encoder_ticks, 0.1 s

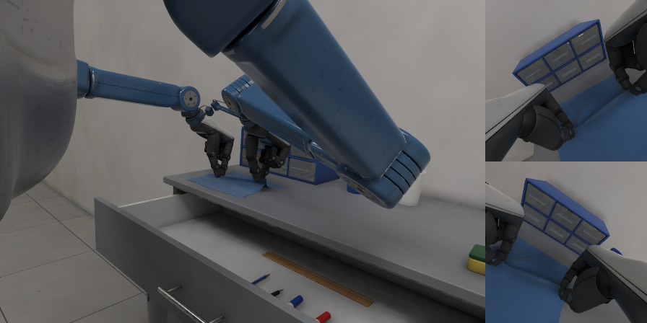R joints 32 47 -33 108 21 -97 79, 737 -427 198, 4 4 -100, 66 -75 0, 0, tips 22 59 174, 25 78 176, 9 64 89, -14 61 79, -31 59 72. L joints 73 -12 -82 38 74 -45 6, 869 -302 177, -8 -8 -99, -72 69 0, 0, tips 22 -54 177, 24 -71 178, 9 -62 91, -14 -59 81, -31 -58 73. Torso joints 399. Camera -266 -347 449, 98 -3 -20, -1 -100 5
2412,2587,1669,3276,2283,940,2949,0,22,59,174,25,78,176,9,64,89,-14,61,79,-31,59,72,2877,1916,1111,2477,2885,1531,2119,0,22,-54,177,24,-71,178,9,-62,91,-14,-59,81,-31,-58,73,399

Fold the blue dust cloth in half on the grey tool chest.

2412,2587,1669,3275,2283,940,2948,0,25,87,162,28,49,163,9,64,89,-14,61,79,-30,59,72,2873,1916,1110,2475,2884,1536,2117,1,26,-92,160,31,-34,159,9,-64,89,-15,-60,80,-30,-59,72,398
